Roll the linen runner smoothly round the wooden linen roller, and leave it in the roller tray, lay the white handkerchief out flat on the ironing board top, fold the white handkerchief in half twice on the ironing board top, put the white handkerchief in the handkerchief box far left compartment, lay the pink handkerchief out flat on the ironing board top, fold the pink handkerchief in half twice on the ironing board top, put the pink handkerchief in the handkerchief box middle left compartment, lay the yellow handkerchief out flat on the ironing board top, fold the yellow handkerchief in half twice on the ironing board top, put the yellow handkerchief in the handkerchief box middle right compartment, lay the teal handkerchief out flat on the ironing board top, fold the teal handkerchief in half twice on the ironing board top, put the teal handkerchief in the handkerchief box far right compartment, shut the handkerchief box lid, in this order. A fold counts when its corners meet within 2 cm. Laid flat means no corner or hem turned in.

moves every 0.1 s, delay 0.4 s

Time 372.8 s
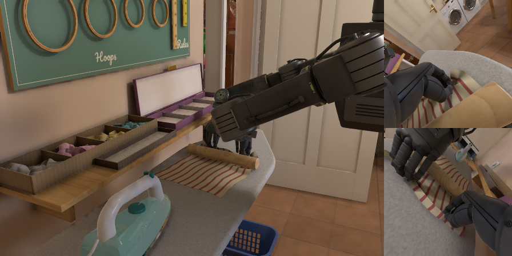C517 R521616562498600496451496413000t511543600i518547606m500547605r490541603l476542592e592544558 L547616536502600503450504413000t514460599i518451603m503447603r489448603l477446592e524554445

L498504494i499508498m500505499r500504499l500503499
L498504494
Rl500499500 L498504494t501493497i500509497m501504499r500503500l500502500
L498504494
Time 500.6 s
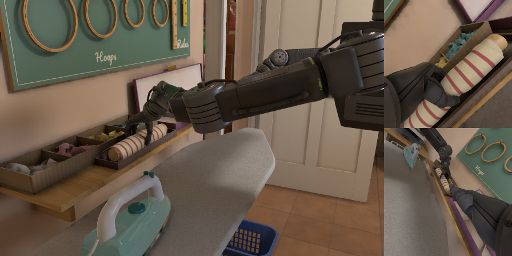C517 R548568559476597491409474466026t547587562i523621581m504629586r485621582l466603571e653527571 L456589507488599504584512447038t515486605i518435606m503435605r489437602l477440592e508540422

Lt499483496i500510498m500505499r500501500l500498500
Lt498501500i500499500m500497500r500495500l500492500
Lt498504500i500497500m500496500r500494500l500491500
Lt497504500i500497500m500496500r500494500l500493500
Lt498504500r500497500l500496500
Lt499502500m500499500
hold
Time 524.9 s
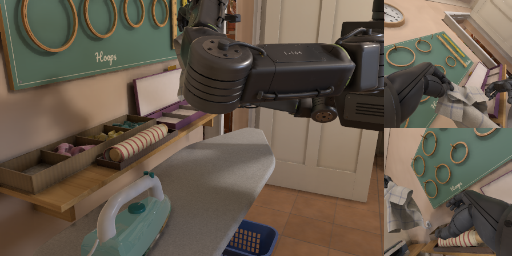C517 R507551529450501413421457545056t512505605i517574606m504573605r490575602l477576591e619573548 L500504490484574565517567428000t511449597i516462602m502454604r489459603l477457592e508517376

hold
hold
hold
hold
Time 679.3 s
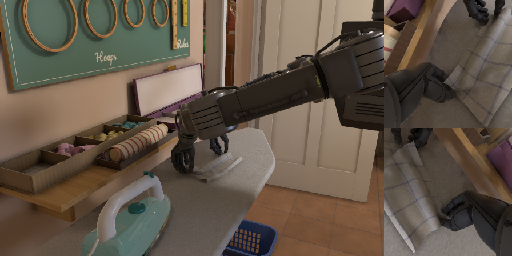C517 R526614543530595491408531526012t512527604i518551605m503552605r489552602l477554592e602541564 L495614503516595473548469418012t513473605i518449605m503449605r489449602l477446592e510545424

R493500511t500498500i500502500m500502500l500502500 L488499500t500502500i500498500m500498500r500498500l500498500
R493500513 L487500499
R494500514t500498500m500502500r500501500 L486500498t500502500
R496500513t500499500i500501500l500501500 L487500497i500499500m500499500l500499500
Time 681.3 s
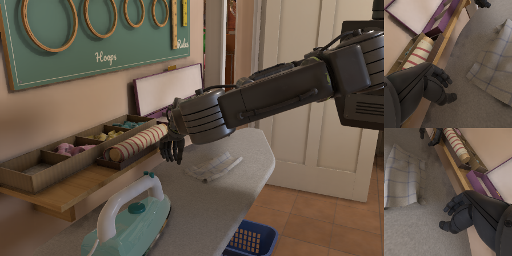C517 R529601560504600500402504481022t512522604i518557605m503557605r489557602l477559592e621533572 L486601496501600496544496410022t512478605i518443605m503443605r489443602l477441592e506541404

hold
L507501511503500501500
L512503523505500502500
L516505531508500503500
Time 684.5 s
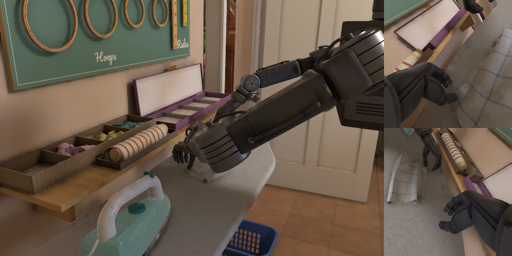C517 R531598562500600500403499474022t512522604i518557605m503557605r489557602l477559592e624532572 L494612513489597523541526413022t512478605i518443605m503443605r489443602l477441592e514557410

L500502498
L500502496
L501503494
L501502493
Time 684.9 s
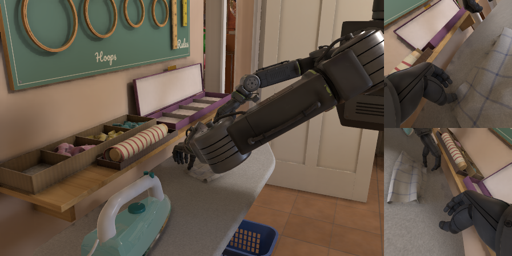C517 R531598562500600500403499474022t512522604i518557605m503557605r489557602l477559592e624532572 L494613513489597523542526413022t512478605i518443605m503443605r489443602l477441592e515557410

L501503492
L500502492
L501503492
L501502492
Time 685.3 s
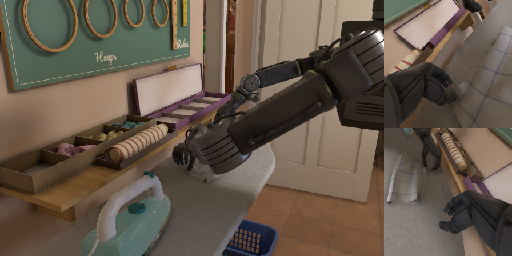C517 R531598562500600500403499474022t512522604i518557605m503557605r489557602l477559592e624532572 L494613512489597523541526413022t512478605i518443605m503443605r489443602l477441592e515558409

L501502493
hold
hold
L500501498
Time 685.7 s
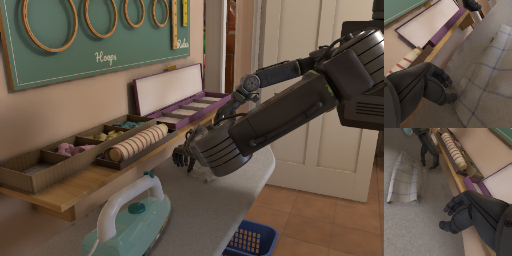C517 R531598562500600500403499474022t512522604i518557605m503557605r489557602l477559592e624532572 L494614510489597524541526413022t512478605i518443605m503443605r489443602l477441592e515558407

hold
hold
L501496499
L501491499
L501487499
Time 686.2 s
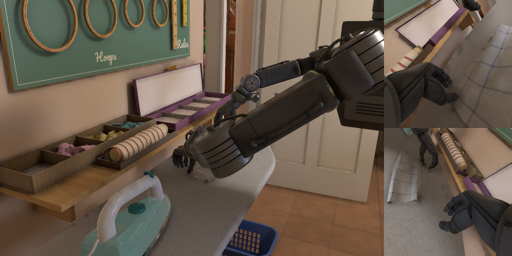C517 R531598562500600500403499474022t512522604i518557605m503557605r489557602l477559592e624532572 L494614508489597523542526413021t513477604i518443605m503443605r489443602l477441592e515558406

L501485500500501500500t500501500i500499500m500499500r500499500l500499500
L501484498498504499500
L501484495496508499500t500501500i500499500m500499500r500498500l500498500
L500483489495511499500t500501500m500499500
L500482483494512499500t500502500i500498500m500499500r500498500
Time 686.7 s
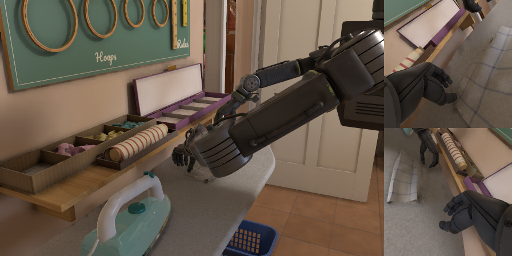C517 R531598562500600500403499474022t512522604i518557605m503557605r489557602l477559592e624532572 L494612508489597523541526413022t513478605i518443605m503443605r489443602l477441592e514557405

L500482477494513498500m500499500
L500483471494513498500t500502500m500498500l500499500
L500484465493513498500
L501484460493513498500t500502500i500499500m500498500r500499500l500498500
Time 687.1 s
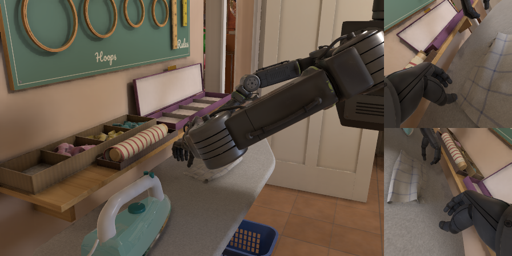C517 R531598562500600500403499474022t512522604i518557605m503557605r489557602l477559592e624532572 L494607507491597521536523410024t513479605i518442605m503442605r489442602l477440592e511552404

L501483455493513498500t500501500
L502484453494513498500e498467467
L502488463495510498500
hold
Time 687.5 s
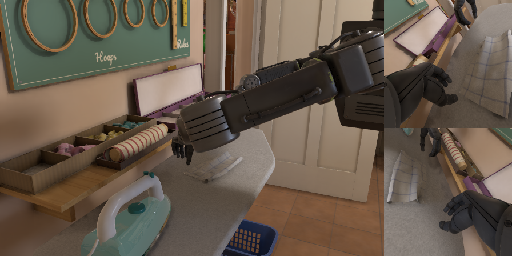C517 R531598562500600500403499474022t512522604i518557605m503557605r489557602l477559592e624532572 L494602499495599516524517404028t512481605i518441605m503440605r489440602l477439592e507542399

L502498490
hold
hold
hold
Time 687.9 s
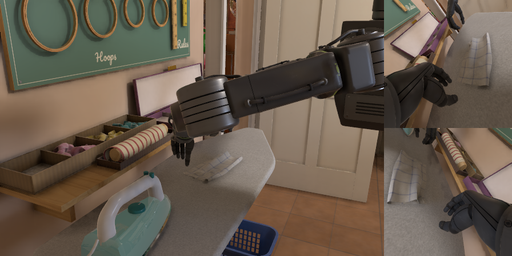C517 R531597561499600500403499474022t512522604i518557605m503557605r489557602l477559592e624532572 L494597486498599510511510401030t512482605i518440605m503439605r489439602l477437592e506532389

R499501488500496500500t500497500i500503500m500502500r500503500l500503500
R498502478500492500500m500503500
R497502468500488501500t500495500i500505500m500505500r500505500l500505500
R497502465500487501500t500498500i500502500m500502500r500502500l500502500
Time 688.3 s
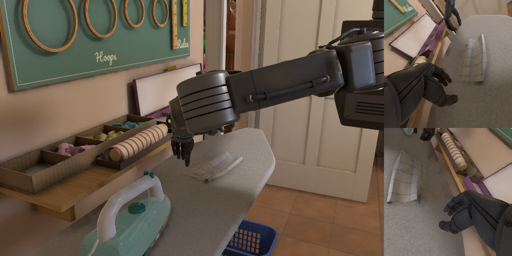C517 R531598562500600500403499474022t512522604i518557605m503557605r489557602l477559592e624532572 L494596484499600509509509401030t512482605i518440605m503439605r489439602l477437592e506530388

R497502464500486501500t500495500i500505500m500505500r500505500l500505500
R497503465500486501500t500497500i500502500m500502500r500502500l500502500
R497503465499486501500t500494500i500506500m500506500r500506500l500506500
R497504466499487501500t500498500i500502500m500502500r501502500l500502500
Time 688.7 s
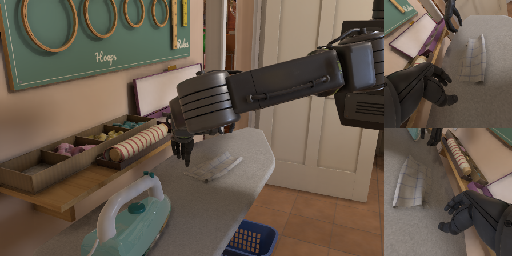C517 R530598555499600500406499466030t512519604i518561605m503561605r489561602l477563592e623533572 L494596484499600508509509401030t512482605i518440605m503439605r489439602l477437592e506530388

R497503467499487500500t500494500i500506500m500506500r501506500l500506500
R497503468500486500500t500498500i500502500m500502500r500502500l500502500
R496504470500486500500t500493500i500506500m500506500r500506500l501504500
R496505471500486501500t500498500i500501500m500502500r500502500l500501500
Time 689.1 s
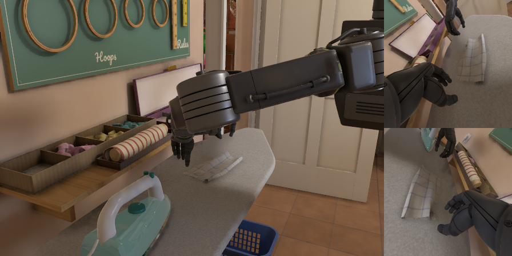C517 R529599545498600499412498453039t512514604i518565605m503565605r489565602l477567592e620535571 L494596484499600508509509401030t512482605i518440605m503439605r489439602l477437592e506530388

R496506473499487501500t500493500i500506500m500506500r500507500l501504500
R496507473499487501500t501498500i500502500m500502500r500502500l500502500e483505494
R496508474499487501500t501493500i500507500m500506500r500507500l500504499
R495508474499487501500t500498500i500502500m500502500r500502500
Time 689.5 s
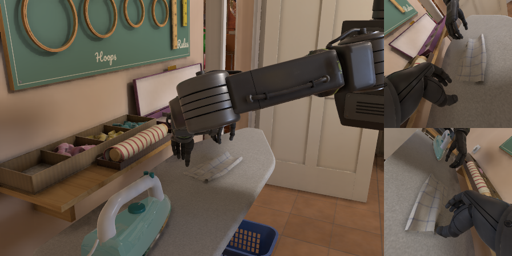C517 R527600535498600499419498441048t512509605i518570605m503570605r490570602l477572592e615536570 L494596484499600508509509401030t512482605i518440605m503439605r489439602l477437592e506530388

R495510474500488500500t500495500i499505500m500505500r500505500l500505498
R494511474500490500500i499502500m500503500r500502500
R494513473500491500500t500496500i500504500m500504500r500503500l500504499
R494515474500493500500t500497500r500502500
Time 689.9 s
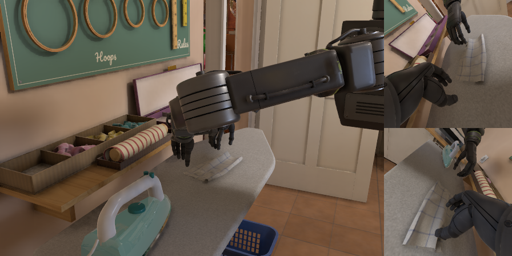C517 R526602527498600498429497430059t513504605i518575605m503575605r490576602l477575591e611538568 L494596484499600508509509401030t512482605i518440605m503439605r489439602l477437592e506530388

R496518479500493500500m500502500r500502500
R498521484500493500500t500499500i500501500r500502500l500501500
R500525490
R501527494
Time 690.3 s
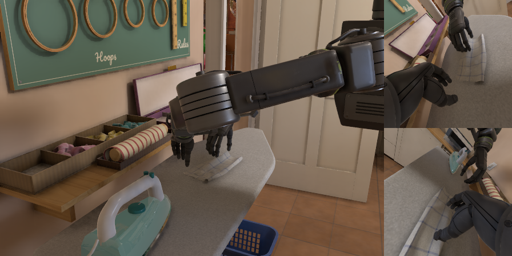C517 R524605519498600497437497423067t513500605i518579605m503579605r490579602l477581589e605541565 L494596484499600508509509401030t512482605i518440605m503439605r489439602l477437592e506530388

R501521497
R501513499
hold
hold
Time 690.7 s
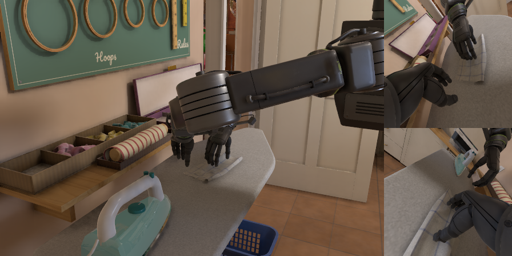C517 R523611514499600497442497419070t512498605i518580605m503580605r489581602l477581589e601545562 L494596484499600508509509401030t512482605i518440605m503439605r489439602l477437592e506530388

hold
hold
hold
R501501499
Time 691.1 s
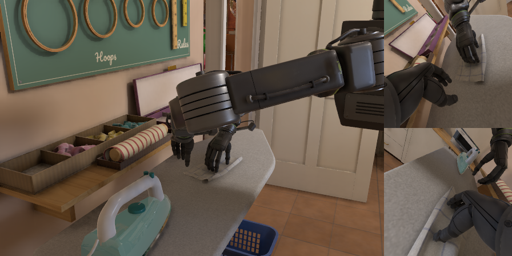C517 R523615514498600497442497418070t512498605i518580605m503580605r489581602l477581589e601548560 L494596484499600509509509401030t512482605i518440605m503439605r489439602l477437592e506530388

R501503499
R501504499
R501505500
R501505500
Rm500499500l500501499
Rt500505500i500498500r500495500l500497501
Rt501514501i500493501m500496500r500494500l500495502
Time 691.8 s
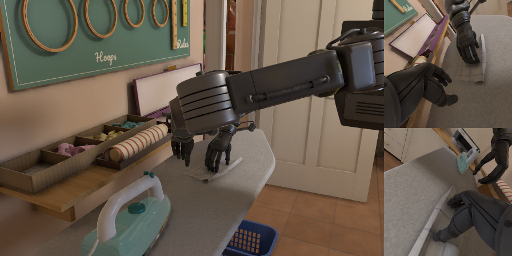C517 R523616514498600497442497418070t512498605i518580605m503580605r489581602l477581589e600548560 L494596484499600509509509401030t512482605i518440605m503439605r489439602l477437592e506530388

Rt501524500i500489501m500494500r500494500
Rt501526500i500489501m500493500r500496500l500496502
R501503499t501525499i500491500m500494500r500497500l500497501
Rt501521498i500493499m500494500r500496500l500495501
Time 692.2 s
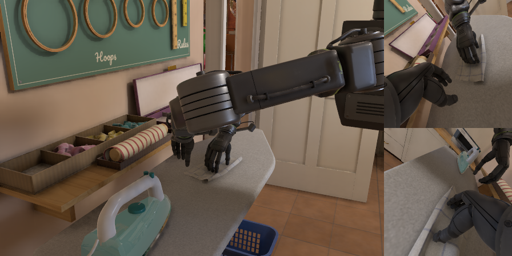C517 R523616514499600498442498418069t513498604i518579605m503580605r489579602l477580589e600548560 L494596484499600509509509401030t512482605i518440605m503439605r489439602l477437592e506530388

Rt502519496i500492498m500493499r500494500l500493500
Rt501514497i500491498m500490499r500490500l500492500
R501503498499500501500t501507498i500495499m500493499l500495500
Rt499493501i500502500m500500501r500499500l500500501
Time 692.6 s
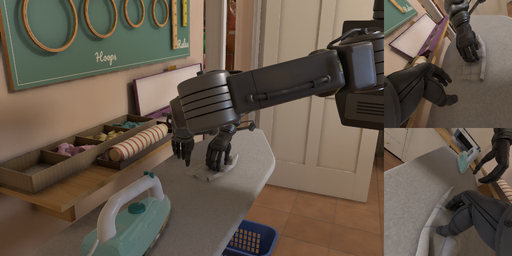C517 R523616514499600498442498418044t512513605i518567606m503572605r490573602l477575592e600548560 L494596484499600508509509401030t512482605i518440605m503439605r489439602l477437592e506530388

Rt499482503i500508501m500506501r500506500l500504500
Rt499481502i500510501m500508501r500507500l500505500
Rt499481501i500509500m500507500l500504499
Rt500482500i500504500m500503500
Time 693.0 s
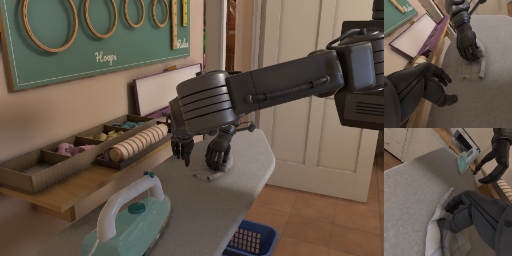C517 R523616514498600497442497418021t514528602i518561605m503563604r490564602l477567592e600548560 L494596484499600509509509401030t512482605i518440605m503439605r489439602l477437592e506530388

Rt500484500i500501500
Rt500491500r500499500l500499500
Rt500500501r500496500l500496500
R502504501t501512500i500495500m500497500r500495500l500495500
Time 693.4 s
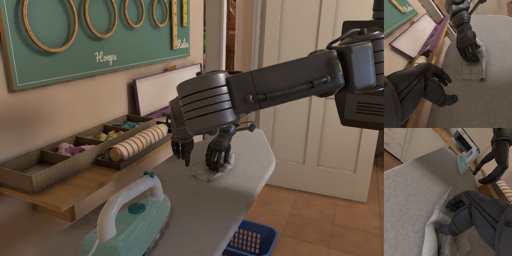C517 R523616513498600497442497418045t513514604i518571605m503571605r490571602l477572592e600548560 L494596484499600509509509401030t512482605i518440605m503439605r489439602l477437592e506530388

Rt501521498i500491499m500495499
Rt502525496i500489499m500494499
Rt502525495i500490499m500493499r500497500l500497500
Rt501515497i500492499m500493500r500494500l500494500
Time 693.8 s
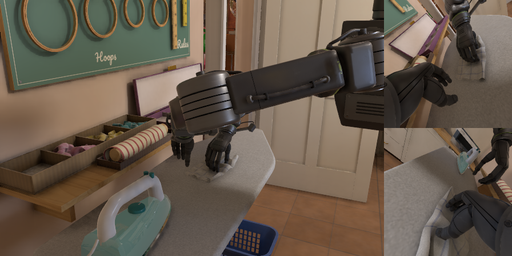C517 R523616514498600498442497418051t512507604i518571605m503571605r490569602l477570592e600548560 L494596484499600509509509401030t512482605i518440605m503439605r489439602l477437592e506530388

Rt500505499i500493499m500493500r500492500l500493500
Rt499498501i500496499r500492500l500493500
Rt499495502i500498500r500494500l500495500
R501503501t499494503i500501501l500496500
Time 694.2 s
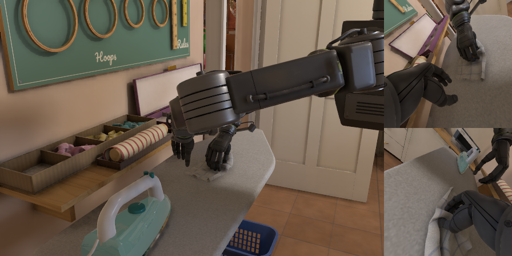C517 R523616514498600497442497418018t514532601i518560605m503564604r490565602l477566592e600548560 L494596484499600508509509401030t512482605i518440605m503439605r489439602l477437592e506530388

R501504500t499494502m500499501r500498500
Rr500498500l500498500
Rm500499501l500498500
Rt500495502
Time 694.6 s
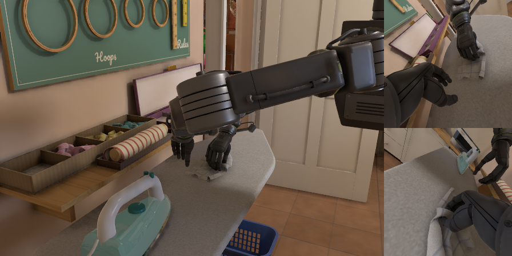C517 R523616514498600497442496418014t513531602i518556604m503559604r490556602l476558592e601549560 L494596484499600509509509401030t512482605i518440605m503439605r489439602l477437592e506530388

R502504501t500494502i500502501
Rt500492502i500503501m500501501r500504500l500504500
R502504501t499489502i500504501m500503501r500507500l500507500
Rm500503500r500507500l501507500
Rt499488501i500505500m500503500
Rt499487501m500503500
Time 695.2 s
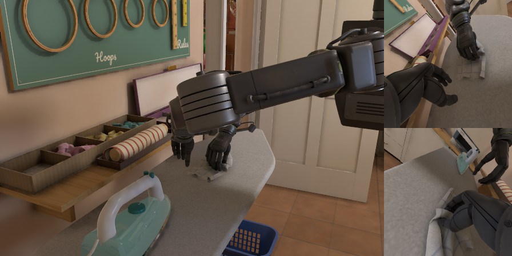C517 R523616513498600497442496418015t513530603i518556605m503557605r490553602l476555592e600549560 L494596484499600509509509401030t512482605i518440605m503439605r489439602l477437592e506530388

Rt500486501i500505500l500501500
R502503501t500489502r500499500l499500500
Rt500499501i500499500m501500500r500495500l500495500
R502504501t501509499i500493499m500497499
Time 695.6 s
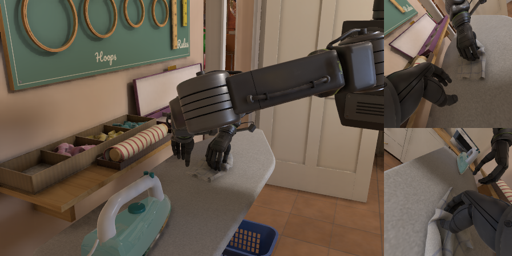C517 R523616514498600497442496418022t513525603i518559605m503560605r490561602l477562592e601548560 L494596484499600509509509401030t512482605i518440605m503439605r489439602l477437592e506530388

Rt502518496i500489498m500494499
Rt502518495i500490498
Rt502515495i500492498m500495499r500498500l500498500
Rt501508497i500493499m500495499r500497500l500497500
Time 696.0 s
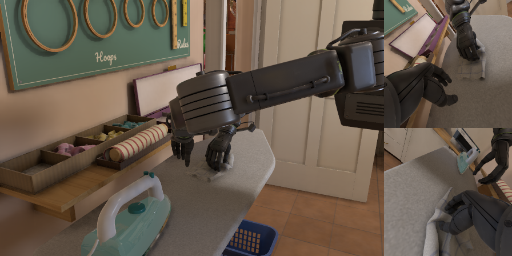C517 R523616514498600497442497418026t513523603i518561605m503561605r490558602l477560592e600548560 L494596484499600509509509401030t512482605i518440605m503439605r489439602l477437592e506530388

Rt500504499r500496500l500496500
R502503501t500501501i500497500r500496500
Rt499498502i500498500m500499501r500497500l500497500
R501504500t499495502i500499500r500497500l500497500
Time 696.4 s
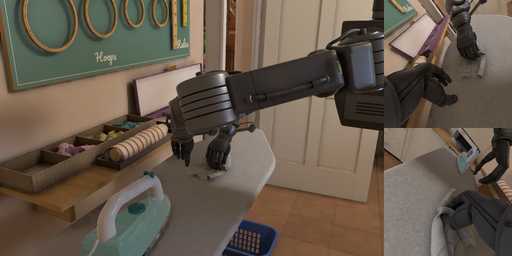C517 R523617514498600497442496418001t515540599i518551603m503555603r490555602l477557592e601549560 L494596484499600509509509401030t512482605i518440605m503439605r489439602l477437592e506530388

Rt499494502
Rt499494502i500500501m500500501r500498500l500498500
R502504501t499495502i500502501m500501501
Rt499495502
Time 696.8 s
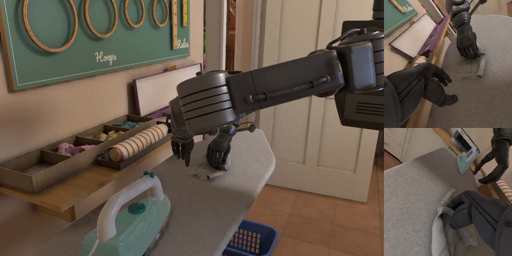C517 R523616514498600497442496418001t514538601i518551604m503552604r490551602l477553592e601549560 L494596484499600509509509401030t512482605i518440605m503439605r489439602l477437592e506530388

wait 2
Rt500495502i500502501
Rt500493502i500504501m500502501r500503500l500503500
R502505501t499489502i500506501m500505501r500507500l500507500
Rt499487502i500507501m500506501r500509500l500508500
R502505501t499486502i500508501m500507501r500508500l500508500
Rt500485502i500507501m500506501
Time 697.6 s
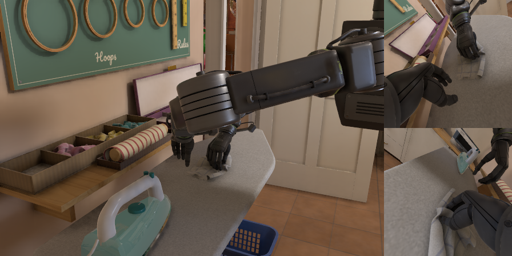C517 R523616514498600497442496418005t513534603i518551604m503552604r490549602l477550592e601549560 L494596484499600509509509401030t512482605i518440605m503439605r489439602l477437592e506530388

Rt500485502i500507501m500505501
Rt500484502m500504501
Rt500483502i500507501m500505501r500502500l500502500
R503504501t500481501i500507500m500506500r500503500l500503500
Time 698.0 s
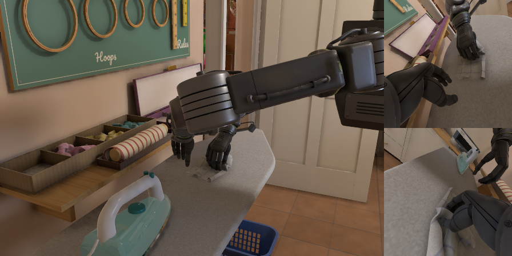C517 R523616514498600497442496418015t513529603i517556605m503557605r490558602l477559592e601549560 L494596484499600509509509401030t512482605i518440605m503439605r489439602l477437592e506530388

Rt500481501i500506500m500506500
R503503502t500482501
Rt500482500r500504500l500504500
R503503502t500484500i500499500r500503500
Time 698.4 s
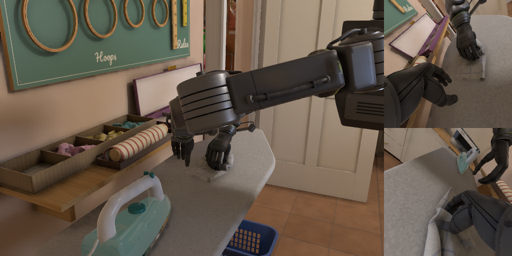C517 R523616514498600497442496418026t513523603i517561605m503561605r490560602l477562592e601549560 L494596484499600509509509401030t512482605i518440605m503439605r489439602l477437592e506530388

R503503502t500484499i500502500m500502500r500505500l500506500
Rr500504500
Rt501504501i500497500m500498500r500498500l500497500
Rt501520500i500491499m500495499r500494500l500493500
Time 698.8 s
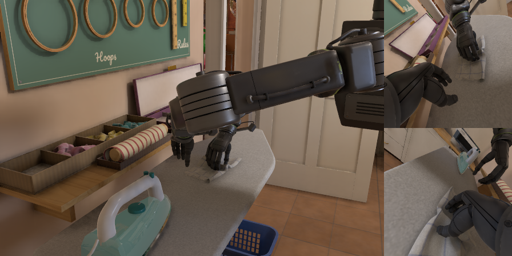C517 R523616514498600498442497418044t513510604i517566605m503566605r489564602l477565592e601548560 L494596484499600509509509401030t512482605i518440605m503439605r489439602l477437592e506530388

R502502501t502529498i500487498m500493499
Rt502528497
R501503499
R501504499t500503499i500503501m500502500r500502500l500502500
